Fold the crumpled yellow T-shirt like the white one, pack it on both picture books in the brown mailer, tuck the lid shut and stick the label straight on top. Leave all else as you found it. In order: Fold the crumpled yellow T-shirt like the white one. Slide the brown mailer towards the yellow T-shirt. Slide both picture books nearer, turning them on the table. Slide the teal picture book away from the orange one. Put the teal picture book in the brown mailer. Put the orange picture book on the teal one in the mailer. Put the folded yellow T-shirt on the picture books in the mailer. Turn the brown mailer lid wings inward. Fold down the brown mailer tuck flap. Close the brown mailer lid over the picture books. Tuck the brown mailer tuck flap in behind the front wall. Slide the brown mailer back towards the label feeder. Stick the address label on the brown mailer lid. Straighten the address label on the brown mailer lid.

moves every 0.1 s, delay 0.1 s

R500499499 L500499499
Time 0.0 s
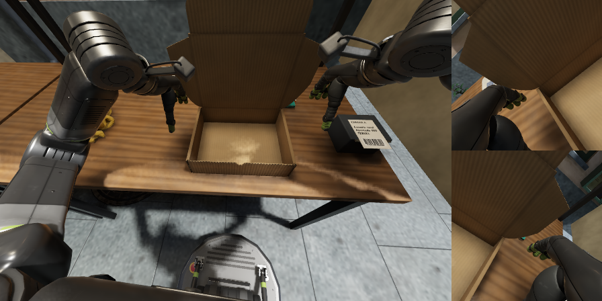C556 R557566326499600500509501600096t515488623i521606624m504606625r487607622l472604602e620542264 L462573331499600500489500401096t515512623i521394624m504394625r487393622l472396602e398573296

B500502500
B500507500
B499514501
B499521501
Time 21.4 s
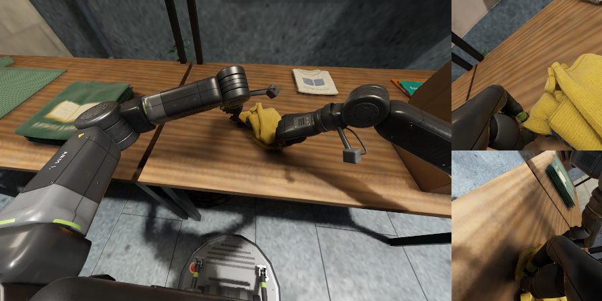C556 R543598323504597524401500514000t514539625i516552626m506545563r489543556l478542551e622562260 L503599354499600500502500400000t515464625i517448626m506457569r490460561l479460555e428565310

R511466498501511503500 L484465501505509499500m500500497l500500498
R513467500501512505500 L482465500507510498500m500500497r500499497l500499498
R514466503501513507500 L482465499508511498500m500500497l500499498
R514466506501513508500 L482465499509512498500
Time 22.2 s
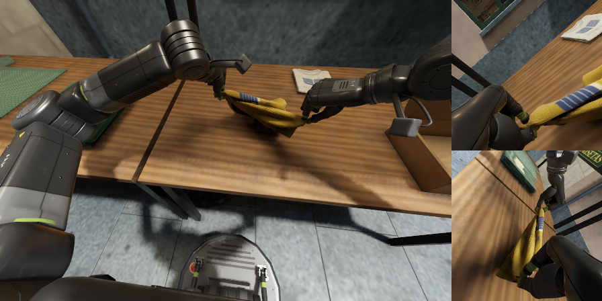C556 R553574327498596526412486545000t514539625i516552626m506545563r489543556l478542551e628554252 L491573355506598518474519405000t515463624i516447626m506456563r490458557l478459551e409555305

R515467516501513507500 L482469497509511498500
R513471517501512506500e499491502 L483473498508510498500r500499499
R511476516501510505500t502520493e499491503 L485478498506508498500
R509482512501508504500t503523491i504479491 L488483499505506498500
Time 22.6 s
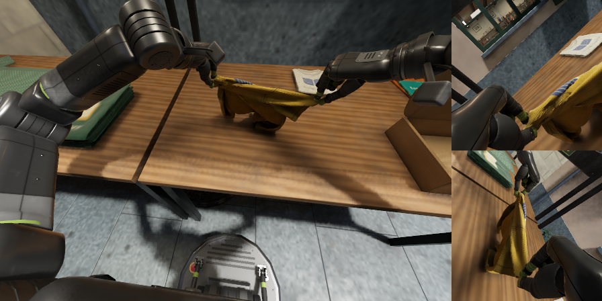C556 R558562333493596528422478558000t514539625i517552626m506545563r489543556l478542551e628551252 L486563355512595528462530412000t516463624i516447626m506455563r490457556l478458551e400553301

R507488508t503527489i504475489 L491489499503504499500
R504492504501503501500t504530487i505472487 L494492500502502500500
Rt504532485i506469484
Rt505535482i506466481
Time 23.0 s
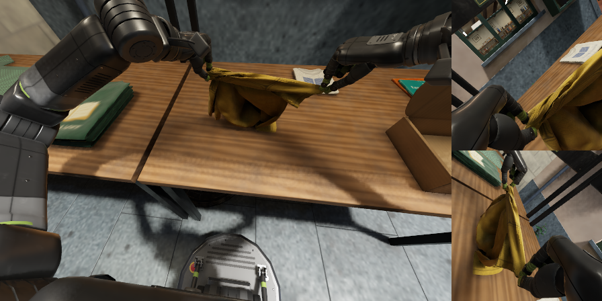C556 R560557336492595529426475563000t514540625i517552626m506545563r489543556l478542551e627549252 L484558354515594531458534416000t516463624i516447626m506455563r490457556l478458551e396552298

L497500500500500500500
Rt505535482
hold
hold
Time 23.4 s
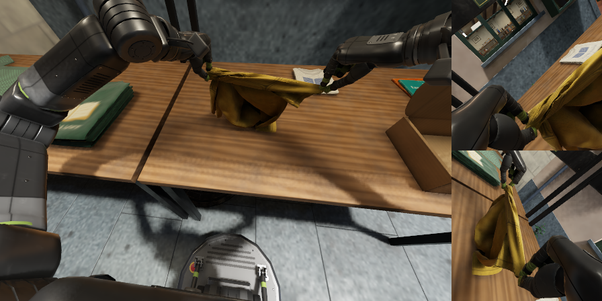C556 R560557336492595529426474563000t514541625i517552626m506545563r489543556l478542551e627549252 L483558354515594531458534416000t516463624i516447626m506455563r490457556l478458551e395552298

hold
hold
hold
hold
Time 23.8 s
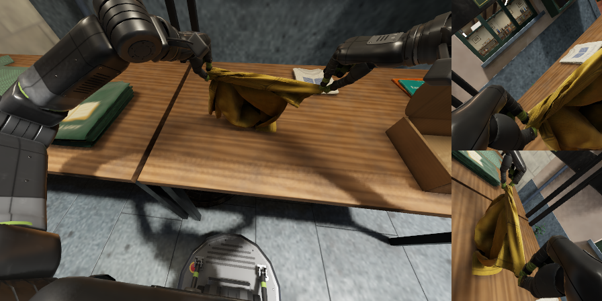C556 R560557336492595529426474563000t514541625i517552626m506545563r489543556l478542551e627549252 L483558354515594531458535416000t516463624i516447626m506455563r490457556l478458551e395552297

hold
hold
hold
hold
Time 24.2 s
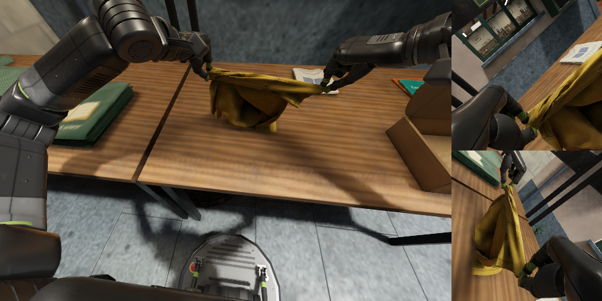C556 R560557336492595529426474563000t514541625i517552626m506545563r489543556l478542551e627549252 L483558354515594531458535416000t516463624i516447626m506455563r490457556l478458551e395552297

hold
hold
hold
hold
hold
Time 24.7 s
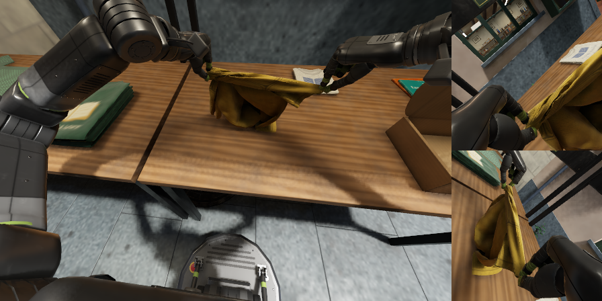C556 R560557336492595529426474563000t514541625i517552626m506545563r489543556l478542551e627549252 L483558354515594531458535416000t516463624i516447626m506455563r490457556l478458551e395552297

hold
hold
hold
hold
hold
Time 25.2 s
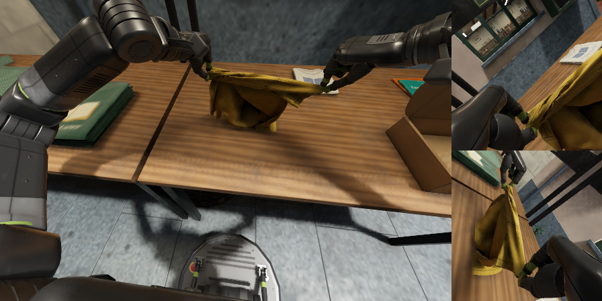C556 R560557336492595529426474563000t514541625i517552626m506545563r489543556l478542551e627549252 L483558354515594531458534416000t516463624i516447626m506455563r490457556l478458551e395552297

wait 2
R501498498 L497498500
R501493498e498500502 L497493500e502499499
R501486498e496497502 L497486499e504497498
R501480498e495491501 L497479499501499500500e506492496
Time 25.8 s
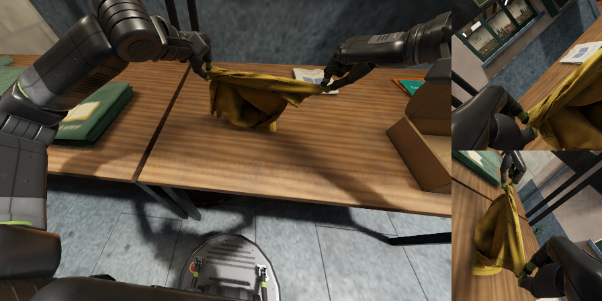C556 R560557336492595529426474563000t514541625i517552626m506545563r489543556l478542551e627549253 L483557354515594531458534416000t516463624i516447626m506455563r490457556l478458551e395552298

R501476498e494486501 L497475499e507487495
R501471498e493483501 L497471500e507483495
R501468499e493480502 L498469500e508480496
R501472499e494481501 L498473501e507481496
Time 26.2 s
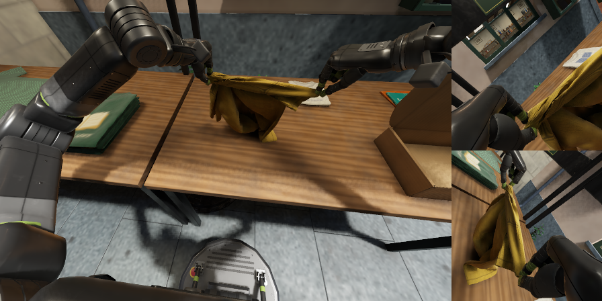C553 R560558341492595530427474563000t514541625i517552626m506545563r489543556l478542551e626554259 L484558359515593532458536417000t516463624i516447626m506455563r490457556l478458551e399557302

R502476500e495481500 L497476501e505481495
R501478500e495481499 L497477501e504481495
R501477500e496480499 L498477500e504481495
R501477499e496481499 L498478500e504481496
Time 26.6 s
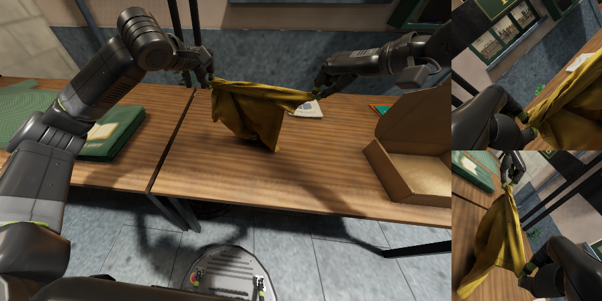C551 R561558346492595529427474563000t514541625i517553626m506545563r489543556l478542551e624557264 L485559365515594532458535416000t516463624i516447626m506455563r490457556l478458551e401560305

R501479499e496482499 L497480501e504482496
R502479499e496482499 L497479501e504482496
R501477500e496480499 L498477501e504481496
R501476500e496480499 L498477501e504480497
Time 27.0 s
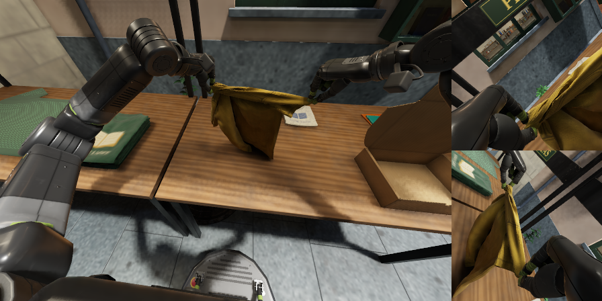C549 R562560350492595529427474563000t514541625i517553626m506545563r489543556l478542551e623560268 L485560369515594532458535416000t516463624i516447626m506455563r490457556l478458551e403563308

R501479499e497481499 L497480501e503482497
R502480499e497483500 L497480501e504483498
R501481499e497484500 L497481500e504484498
R501480500e496484501 L498480500e504484498
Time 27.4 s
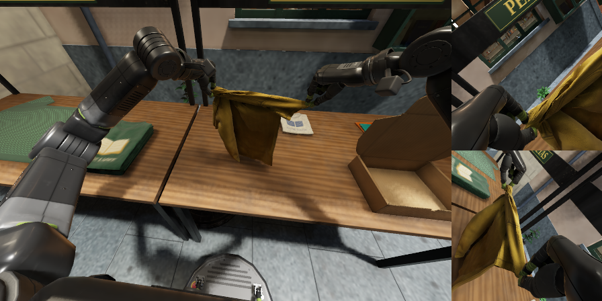C547 R562560353492595529427474563000t514541625i517553626m506545563r489543556l478542551e622562271 L485561372515594532458535416000t516463624i516447626m506455563r490457556l478458551e405565310

R501479499e496483501 L498480500499500500500e504483498
R501478499e496482501 L498478501e505482499
R501480499e496483501 L497480501e505484499
R501483500e497485500 L497483501e505487498
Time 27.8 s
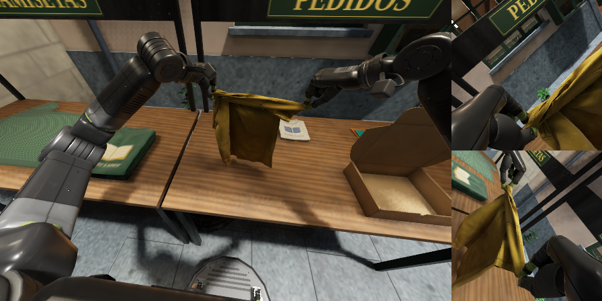C547 R562562356492595529427474563000t514541625i517553626m506545563r489543556l478542551e620564273 L486562374516594531458535416000t516463624i516447626m506455563r490457556l478458551e407567311

R501488499e497490500 L497489500e505492499
R502494499e497497501 L498494500e505498500
L498500499499499501500e504502500
Le502502501
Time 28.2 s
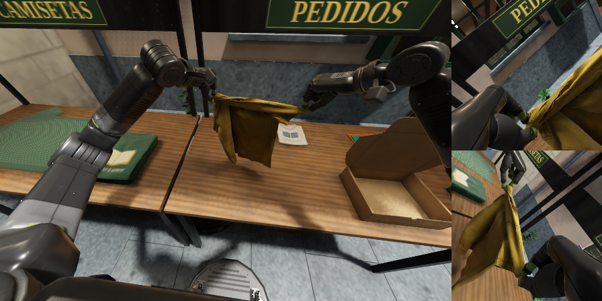C546 R562564357492595529427474563000t514541625i517553626m506545563r489543556l478542551e619568274 L486565375516594531458535416000t516463624i516447626m506455563r490457556l478458551e408572311

L497499500
hold
hold
hold
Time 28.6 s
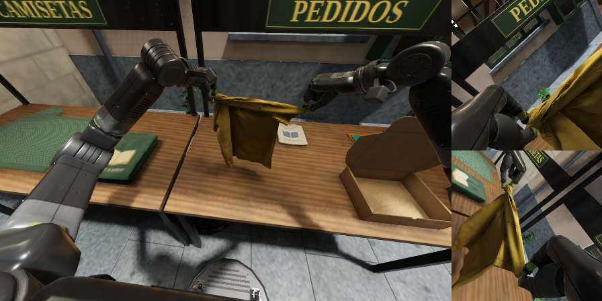C546 R562564357492595529427474563000t514541625i517553626m506545563r489543556l478542551e619568274 L486564375515594531458534416000t516463624i516447626m506455563r490457556l478458551e409571312

hold
hold
hold
hold
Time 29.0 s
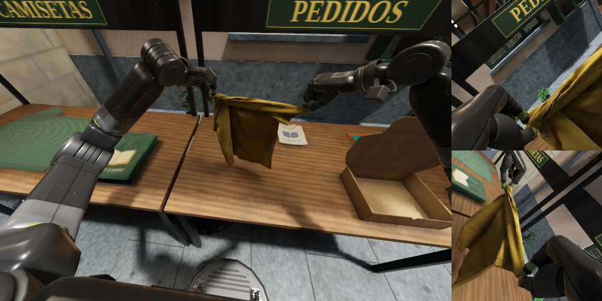C546 R562564357492595529427474563000t514541625i517553626m506545563r489543556l478542551e619568274 L486564375515594531458534416000t516463624i516447626m506455563r490457556l478458551e409571312

hold
hold
hold
hold
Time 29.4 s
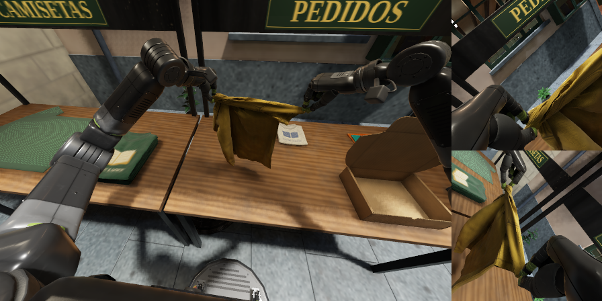C546 R562564357492595529427474563000t514541625i517553626m506545563r489543556l478542551e619568274 L486564375515594531458534416000t516463624i516447626m506455563r490457556l478458551e409571312

hold
hold
hold
hold
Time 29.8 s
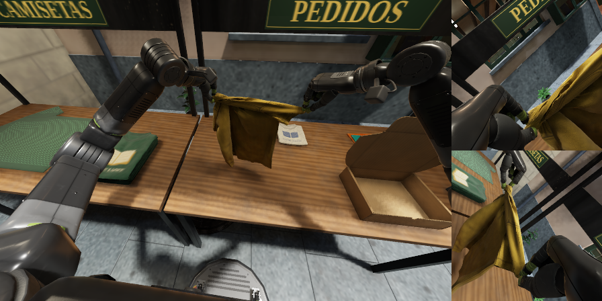C546 R562564357492595529427474563000t514541625i517553626m506545563r489543556l478542551e619568274 L486564375515594531458534416000t516463624i516447626m506455563r490457556l478458551e409571312

hold
hold
hold
hold
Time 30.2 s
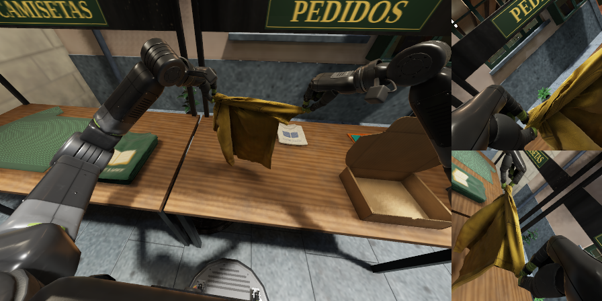C546 R562564357492595529427474563000t514541625i517553626m506545563r489543556l478542551e619568274 L486564375515594531458534416000t516463624i516447626m506455563r490457556l478458551e409571312

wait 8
R501499499 L497499500
hold
Re499503503 Le501504502
R501499498e498506505 L497499499e502506503
Re498508506 Le503507504
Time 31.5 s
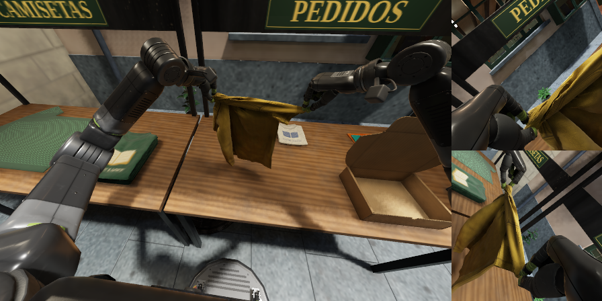C546 R562563357492595529427474563000t514541625i517553626m506545563r489543556l478542551e619567275 L486563375515594531458534416000t516463624i516447626m506455563r490457556l478458551e409571312

Re497507506 Le503506504
Re497508507 L498498500e504507505
R501498499e497509508 Le505508506
Re497509509 Le505509507
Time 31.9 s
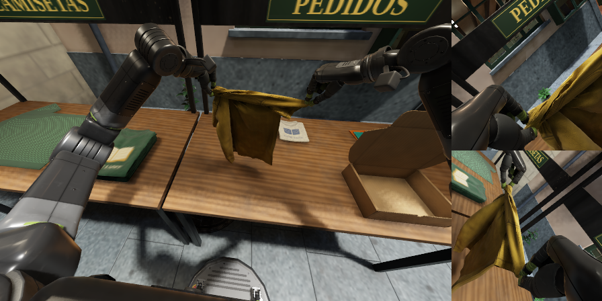C547 R562557356492595529427474563000t514541625i517553626m506545563r489543556l478542551e618565276 L486558374515594531458534416000t516463624i516447626m506455563r490457556l478458551e410568313

Re497510510 Le505509507
R501498498e496510510 Le505509507
Re497509510 Le505508507
Re497509510 Le505508507
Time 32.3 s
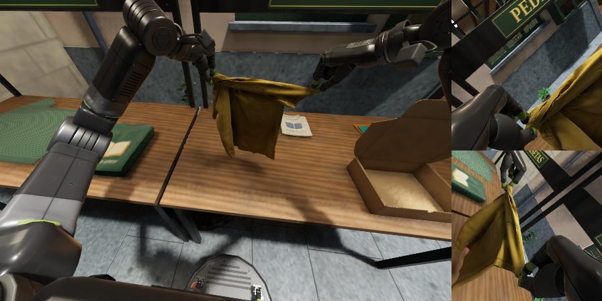C547 R562548354492595529427474563000t514541625i517553626m506545563r489543556l478542551e617560278 L486549372515594531458534416000t516463624i516447626m506455563r490457556l478458551e412562314

Re496510511 Le506509508
Re496510511 Le506509508
Re496510511 Le506509508
Re496509511 Le506509508
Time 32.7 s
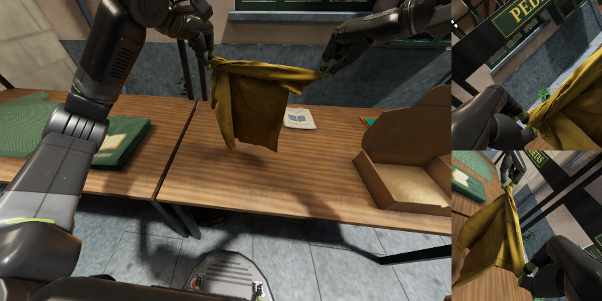C549 R562539351492595529427474563000t514541625i517553626m506545563r489543556l478542551e615554279 L485539369515594531458534416000t516463624i516447626m506455563r490457556l478458551e414556314

Re496509511 Le507509508
Re496509511 Le507509508
R501499498e495509511 L497499499e506509508
Re496508510 Le505508507
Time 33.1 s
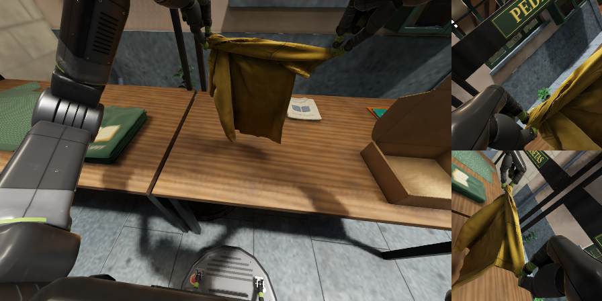C551 R561529347492595529427474563000t514541625i517553626m506545563r489543556l478542551e613548279 L485529365515594531458534416000t516463624i516447626m506455563r490457556l478458551e416549312

Re497506508 L498499499e504506506
R500499499 L498499500e503504504
L498500500e502504503
R501500499 Le502503502
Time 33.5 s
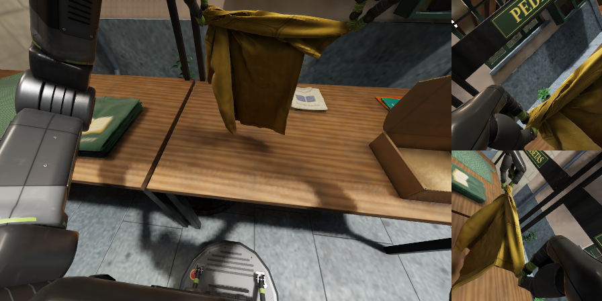C553 R561520343492595529426474563000t514541625i517553626m506545563r489543556l478542551e611542278 L484521361515594531458534416000t516463624i516447626m506455563r490457556l478458551e417543311

hold
hold
hold
R501500499
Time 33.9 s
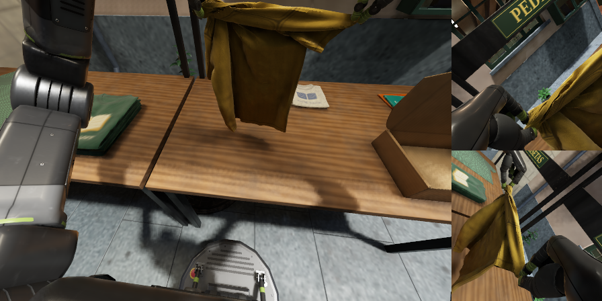C553 R561519342492595529426474563000t514541625i517553626m506545563r489543556l478542551e611541278 L484519360515594531458534416000t516463624i516447626m506455563r490457556l478458551e418542310

hold
R501500499
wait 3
R498501487 L494500486501500500500
R495502475501502500500 L491501471502501499500
R490502460503502500500 L487501453503502498500
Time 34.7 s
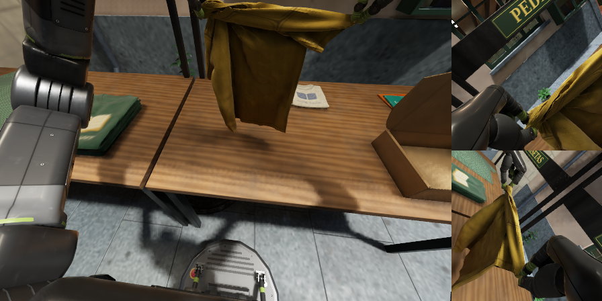C553 R560519341492595529426474563000t514541625i517553626m506545563r489543556l478542551e611541278 L484519359515594531458535416000t516463624i516447626m506455563r490457556l478458551e417542310

R486502452504503501500 L485501443504503497500e471506489
R485503449504503501500 L485502441504503497500e466501486
R486505452503503501500 L487504445504503497500e468500485
R488508458503503501500 L489505451504504497500e470498484
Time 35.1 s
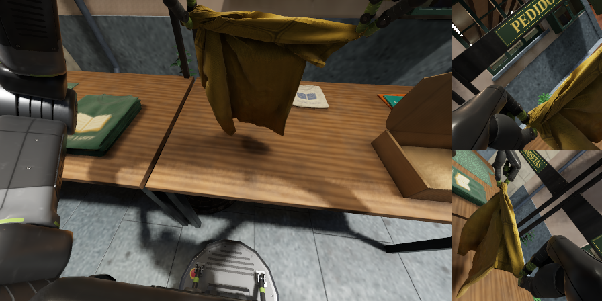C553 R556519326491594534429470564000t514541625i517553626m506545563r489543556l478542551e617544272 L480519341519591536456541420000t516463624i516447626m506455563r490457556l478458551e408544307

R490508464503502501500 L490504458504504497500e472498483
R491511468504502501500 L491506463504504497500
R493510471504502501500 L492506468504504497500
R495512476504503501500 L493508475504504497500
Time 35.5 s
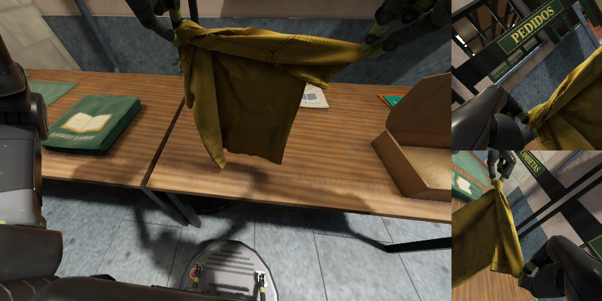C553 R552523312491592539432466564000t514541625i517552626m506545563r489543556l478542551e621546266 L477521325525588541454548425000t516463624i516447626m506455563r490457556l478458551e397544301

R496511482503503501500 L494508481504504497500
R497512487503503501500 L496508487504504497500
R498513491503503501500 L497509492504503497500
R499516497503502501500 L499512499503502498500
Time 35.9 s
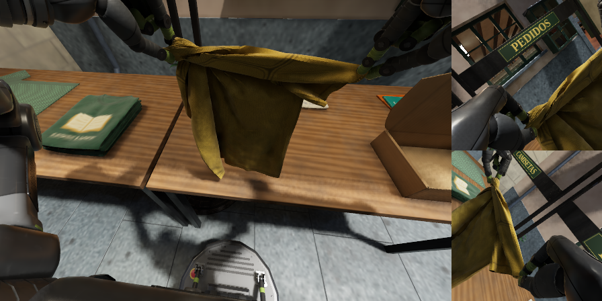C553 R550527305491589544435461565000t514541625i517552626m506545563r489543556l478542551e625548261 L475524317530584545452555431000t516463624i516447626m506455563r490457556l478458551e392549298

R501520503 L501516506
R503524510 L503523515500499500500
R505528516 L505529524e501529499
R505531520 L505532529500498500500e502533499
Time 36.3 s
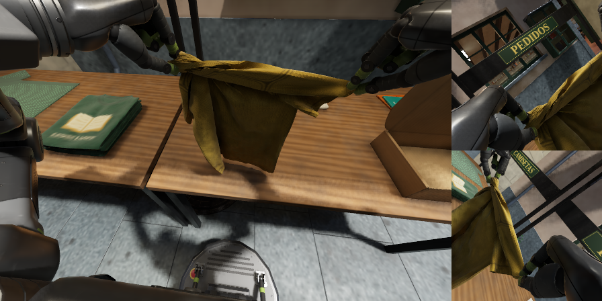C553 R550534306490588546436459565000t514541625i517552626m506545563r489543556l478542551e627553257 L476530319532582547452557433000t516463624i516447626m506455563r490457556l478458551e390555296

R505532522 L505533530499498500500
R506530521499500499500 L504531528499497500500
R507529520 L504529526498497500500
R507528520498501498500 L503527525498497500500
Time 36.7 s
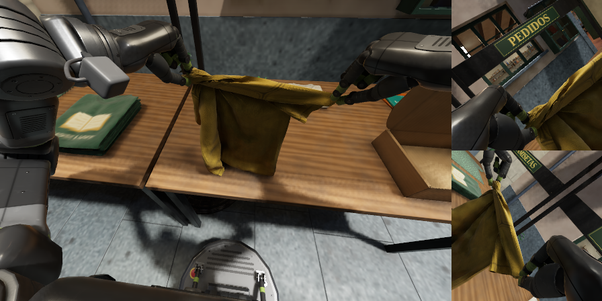C553 R552544313491588546436459565000t514541625i517552626m506545563r489543556l478542551e628560253 L478541329531582547454557432000t516463624i516447626m506455563r490457556l478458551e390565295

R506529520498501498500 L504527526498497501500
R505528521498501498500 L504527526498497501500
R504526519498501499500 L504526525498498501500
R503517512 L503518516498498501500
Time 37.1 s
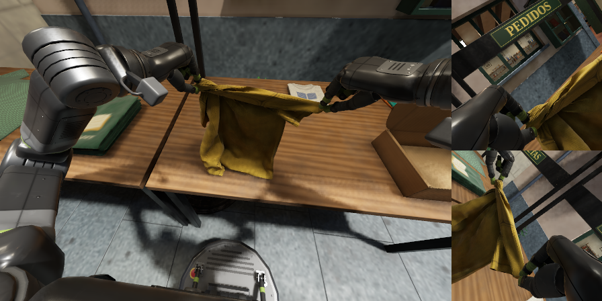C553 R554555321492590543436462567000t514541625i517553626m506545563r489543556l478542551e628565251 L479551338529584546455554429000t516463624i516447626m506455563r490457556l478458551e392572294

R502508505 L500508508
R501502499500500499500 L499501501
R500500498
hold
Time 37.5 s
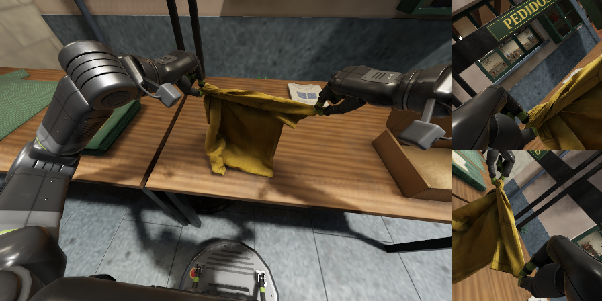C553 R555559325493590542436463568000t514541625i517553626m506545563r489543556l478542551e628567251 L480556343527585545456553428000t516463624i516447626m506455563r490457556l478458551e393575294

hold
hold
R502509507499500499500 L501509509499499500500
R504518514498501499500 L503518519498498501500
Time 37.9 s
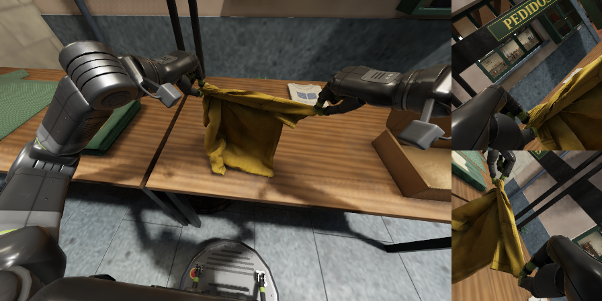C553 R555560325493591542436463568000t514541625i517553626m506545563r489543556l478542551e628567251 L480556343527585545456553428000t516463624i516447626m506455563r490457556l478458551e393575294

R505525520497501498500 L505526526497498501500
R505526522 L505526527497497501500
R506526523498500498500 L505526526498497501500
R506526523498501498500 L505526525498497501500
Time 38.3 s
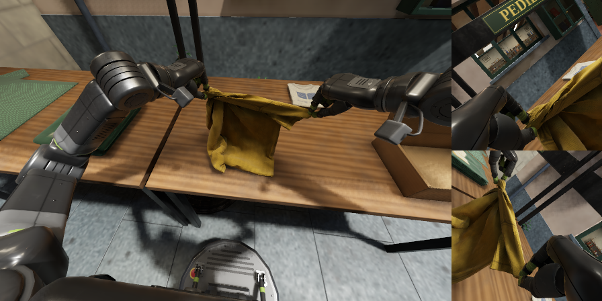C553 R556567331494592539436466569000t514541625i517553626m506545563r489543556l478542551e626570253 L482564350525586544457550425000t516463624i516447626m506455563r490457556l478458551e395579294

R506525522498501498500 L504526526498497501500
R505526522497501498500 L504526527497497501500
R505526523 L504526527498497501500
R505526524498501498500 L504526527498497501500
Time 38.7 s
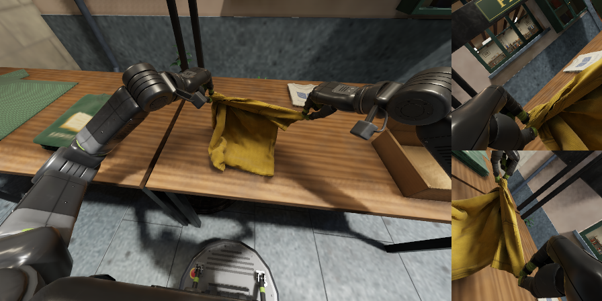C553 R558577340496593536436470571000t514541625i517553626m506545563r489543556l478542551e624575256 L484574360523588542458547422000t516463624i516447626m506455563r490457556l478458551e399583295

R505526524498501498500 L504527527498497502500
R505525525498501498500 L504526527497497502500
R505525525497501498500 L504526527
R506524525 L505526528498497501500
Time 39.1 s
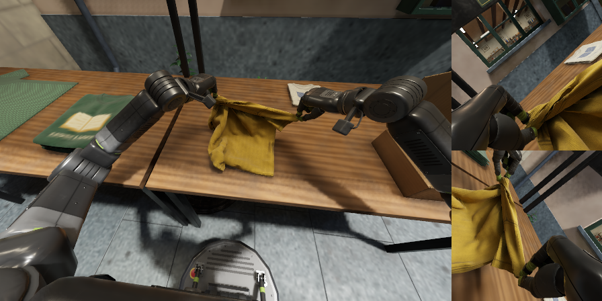C553 R560586349497594533437473572000t514541625i517553626m506545563r489543556l478542551e620578260 L486583370520590540460544420000t516463624i516447626m506455563r490457556l478458551e404586297

R506523526498501498500 L505525529498497501500
R506523527498501498500 L505524528497497501500e517501507
R507523528497501498500 L505523528497497502500
R507522528 L504523529498497502500
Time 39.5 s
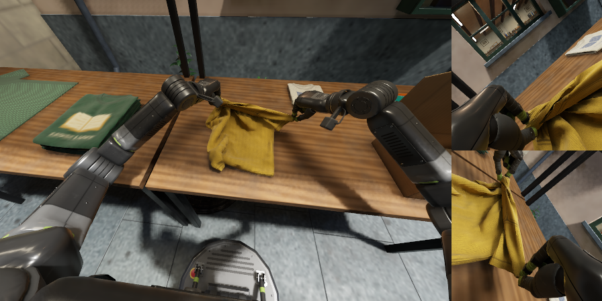C553 R562595359499595530437476574000t514541625i517552626m506545563r489543556l478542551e616581265 L488593381518591537462541417000t516463624i516447626m506455563r490457556l478458551e410588299

R508521529498501498500 L505524529498497502500
R507521529498501498500 L505523528498497501500
R507521529498501498500 L505522528498497501500
R506521529498500498500 L503522527498497501500
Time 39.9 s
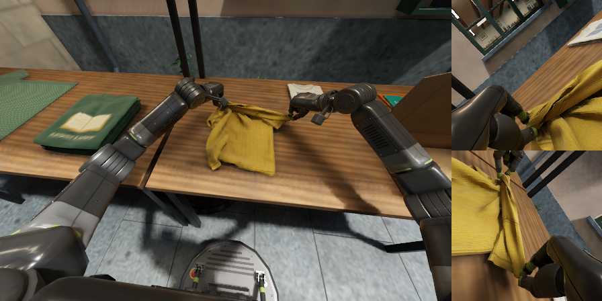C553 R564604371501596527437480575000t514541625i517552626m506545563r489543556l478542551e609583271 L490602391515593535463538415000t516463624i516447626m506455563r490457556l478458551e418588302

R506519527498500498500 L503521525498497502500
R505516523 L502518522
R505513517499501498500 L502513517499498501500
R504510511 L501509512
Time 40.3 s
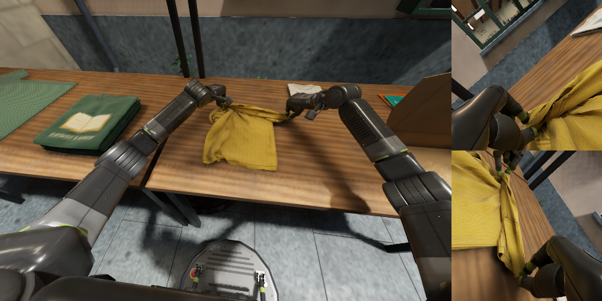C553 R566611381502597523437483576000t514541625i517552626m506545563r489543556l478542551e602583278 L492609401512594533465535413000t516463624i516447626m506455563r490457556l478458551e427587305

R503505506 L500505506
hold
hold
hold
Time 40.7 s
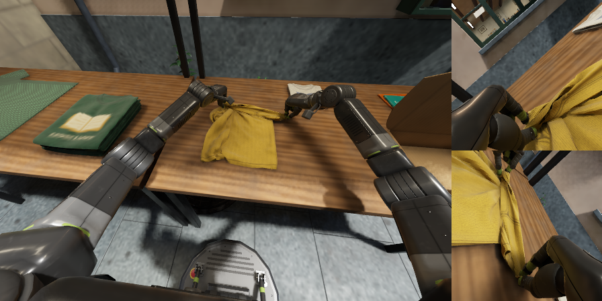C553 R567614384502597523438483576000t514541625i517552626m506545563r489543556l478542551e599583281 L493612404512594532466535413000t516463624i516447626m506455563r490457556l478458551e430586306

Rt505534483 Li507534481
Rt504522489i504478489m500500502r500500502l500500501 Lt501479491i504522489m500500502r500501502l500501501
Rt502499498i500501498m500499507r500499504l501498505 Lt499501498i500498498m500501507r500502507l501503503
Rt501482499i498516499m500499507r501498508 Lt499517500i499480499m500502508r500502506l501503508
Rt502479500i499518499l501498506 Lt498520500i498476500m500501506
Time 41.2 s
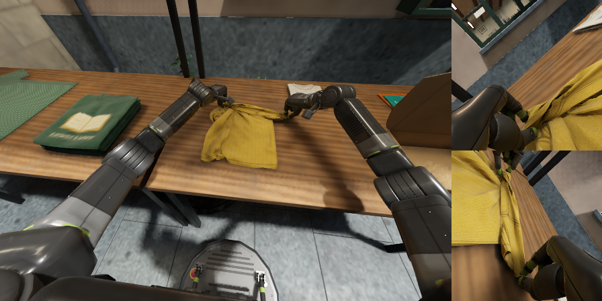C553 R567614384503597523438483576000t513540624i517555626m506544567r490542559l478540554e599583281 L493612404512594533466535413000t517463623i517446625m506456567r490459560l478460553e430586306

Rt501479500i498522499m500500502 L499500499t498521501i498477500r500500502l500500505
Rt500491500i499510500m500500502r500500502l500500503 Lt499508500i499492500m500500502r500500502l500500502
Rt500499500i500502500m500500502r500500502 Lm500499503r500500502
Ri500498501m500500504 Li500502500r500500502
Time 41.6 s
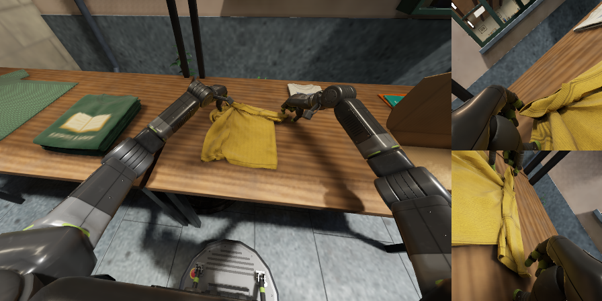C553 R567614384503597523438484576025t515519624i515575625m506544571r490541565l478539559e599583280 L492612404512594532466534412028t514483624i515423625m506457572r490459563l478461559e430586306

Lr500500502
Lt501499500m500500501
Ri500499500
Lt501497500i501503500
Lt501493499i501507499m500500498r500500498l500499498
Lt501490499i501510499m500500497r500500497l501500497
